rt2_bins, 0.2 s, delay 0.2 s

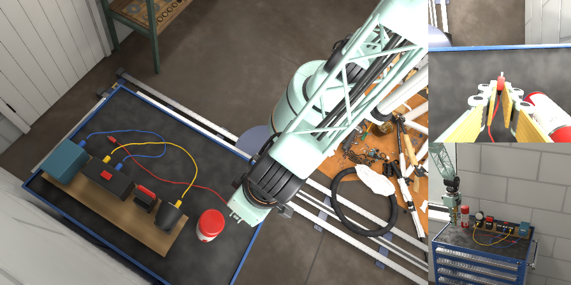R 613 -87 1029, 2 0 -100, 98 -18 2, 12. Camera 832 -154 1825, -42 -12 -90, -49 86 12

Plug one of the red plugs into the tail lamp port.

0 127 87 132 128 129 71 255
